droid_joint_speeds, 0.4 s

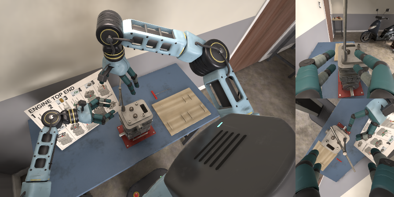R joints 115 9 -86 70 -69 106 -153, 470 -1 460, 0 0 -100, 80 60 -1, 112, tips 16 -64 132, 19 64 132, -19 63 132, -19 -64 131. L joints 44 43 -45 90 -52 70 -165, 478 60 303, -14 -96 -26, -99 14 0, 40, tips 18 28 131, 19 -28 131, -19 -28 131, -19 28 131. Torso joints 773. Base. Camera 122 120 923, 43 -32 -84, -53 -85 6

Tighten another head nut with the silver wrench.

[-0.05, 0.04, 0.00, 0.09, -0.03, -0.06, -0.07, 0.06, 0.000, 0.014, 0.001, 0.000, -0.015, 0.000, 0.000, -0.013, 0.001, 0.000, 0.015, 0.001, 0.00, 0.00, 0.00, 0.00, 0.00, 0.00, 0.00, 0.64, 0.000, 0.000, 0.000, 0.000, 0.000, 0.000, 0.000, 0.000, 0.000, 0.000, 0.000, 0.000, 0.000, 0.000, 0.000, 0.000]
